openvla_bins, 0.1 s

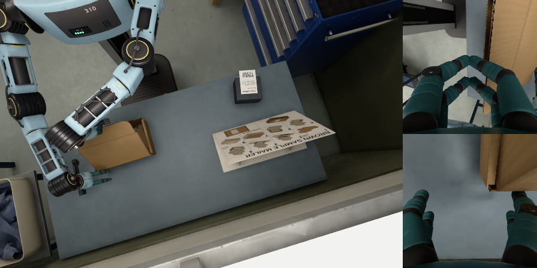R -478 202 1014, 0 13 99, 96 -28 3, 112, tips 18 -65 131, 19 66 131, -19 66 131, -19 -66 131. L -384 -42 826, -9 -22 97, 26 94 24, 0, tips 18 5 131, 19 -6 131, -19 -6 131, -19 6 131. Base. Camera 1110, 0 -13 -99

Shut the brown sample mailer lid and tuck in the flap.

128 128 128 128 128 128 255 128 128 128 128 128 128 128 128 128 128 128 128 127 126 133 128 128 128 0 128 128 128 128 128 128 128 128 128 128 128 128 128 128 128
